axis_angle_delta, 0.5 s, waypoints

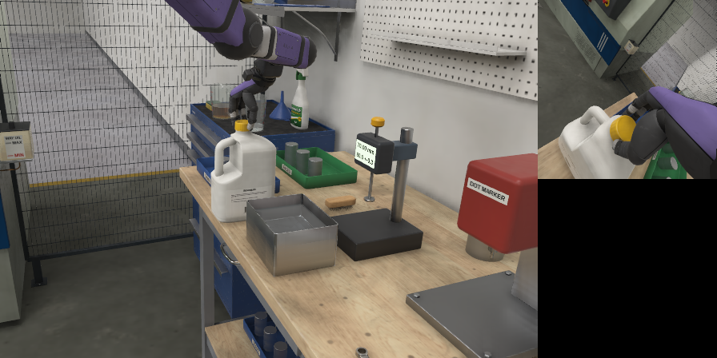R 569 -222 268, 0 0 -100, 78 63 0, 39, tips 15 17 122, 22 71 123, 4 72 123, -12 66 120, -28 67 108. Base. Camera -729 -158 593, 93 -10 -35, -10 -99 3

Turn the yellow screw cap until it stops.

position: 0.3 -0.1 -0.1; rotation: 0.00 0.00 -1.00 15.0; gripper: 2.4; thumb: 0.5 4.1 -1.7; index: -0.1 -2.6 -0.7; middle: 0.1 -1.6 -0.5; ring: 0.0 0.0 0.0; little: 0.0 -0.1 0.0
